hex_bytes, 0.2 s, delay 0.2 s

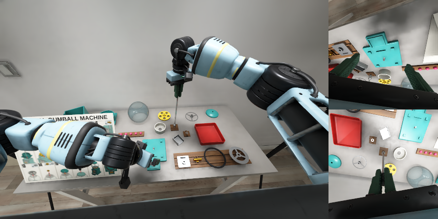R 68 312 456, 0 100 0, -89 0 -45, 7. L -81 473 222, 19 91 38, -90 0 43, 110. Base. Camera 576, 0 67 74, 100 0 0

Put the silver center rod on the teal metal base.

82885373C7F57FD7E4FFF800800800800800800000800800800
